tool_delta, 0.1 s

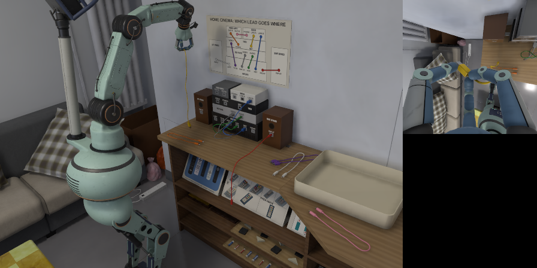R -133 429 1889, -13 88 45, 23 47 -85, 18, tips 0 -35 146, 8 1 136, -7 2 136. Base. Camera 923, -3 45 89, 100 7 0

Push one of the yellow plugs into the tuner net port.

R498501501499500500485t500499500i489499493m511498493 B500500500
